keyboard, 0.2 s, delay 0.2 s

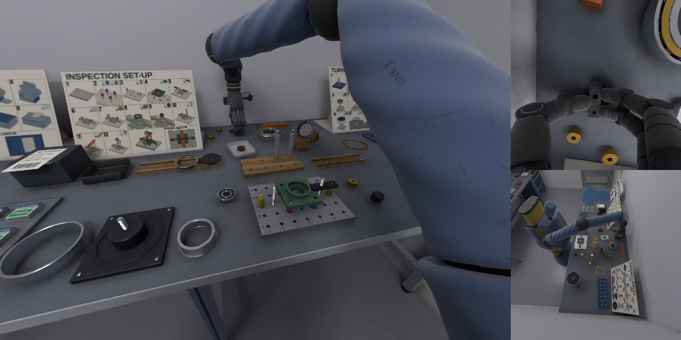R -90 305 788, 0 100 0, 36 0 -93, 12, tips 0 -19 160, 15 16 160, -15 16 160. Base. Head -3 34. Camera 315, 0 56 83, 100 0 0

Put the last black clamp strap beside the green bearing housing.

> r3 x12
